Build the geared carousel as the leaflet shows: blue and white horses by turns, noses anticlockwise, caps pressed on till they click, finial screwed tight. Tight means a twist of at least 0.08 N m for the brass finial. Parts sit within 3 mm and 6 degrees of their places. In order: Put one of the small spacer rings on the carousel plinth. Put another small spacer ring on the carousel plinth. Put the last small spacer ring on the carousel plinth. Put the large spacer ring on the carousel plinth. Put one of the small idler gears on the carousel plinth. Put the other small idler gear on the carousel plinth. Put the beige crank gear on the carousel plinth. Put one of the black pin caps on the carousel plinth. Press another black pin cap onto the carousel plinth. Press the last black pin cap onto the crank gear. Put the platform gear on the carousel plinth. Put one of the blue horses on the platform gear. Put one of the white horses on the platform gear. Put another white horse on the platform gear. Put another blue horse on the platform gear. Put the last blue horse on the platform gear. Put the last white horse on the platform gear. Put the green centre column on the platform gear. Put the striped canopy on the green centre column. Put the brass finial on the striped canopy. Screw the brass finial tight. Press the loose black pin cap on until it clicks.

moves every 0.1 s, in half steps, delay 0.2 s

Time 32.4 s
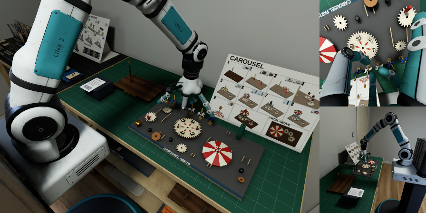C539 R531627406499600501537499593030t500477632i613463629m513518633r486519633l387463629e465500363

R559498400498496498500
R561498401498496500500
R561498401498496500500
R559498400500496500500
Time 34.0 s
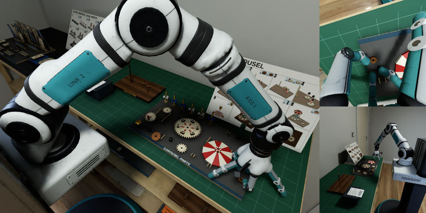C539 R573648337499600500526500597030t500477632i613463629m513518633r486519633l387463629e495520337

hold
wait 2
R496498501
hold
R496498501
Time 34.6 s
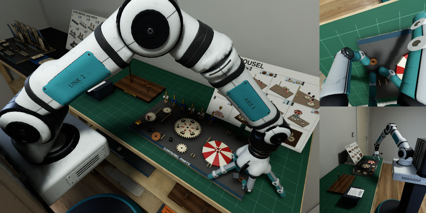C539 R573649337500600500526500597030t500477632i613463629m513518633r486519633l387463629e495520337

hold
hold
hold
R498512500
R498526500
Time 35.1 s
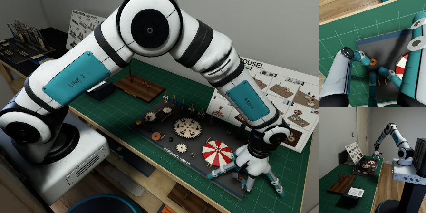C539 R572649337500600500526500597030t500477632i613463629m513518633r486519633l387463629e495520337

R498528500
R498518500
R496508499
hold
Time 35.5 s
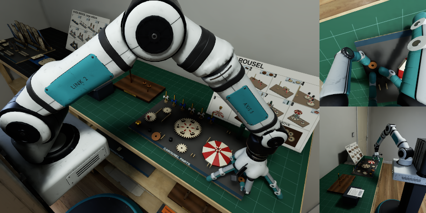C539 R573653337500600500526500597030t500477632i613463629m513518633r486519633l387463629e497522337

R498498500
Rt500501500m499499500r501499500
Rt500505500m497496500r503496500
Rt500508500m495493500r505493500
Rt500505500m497496500r503496500
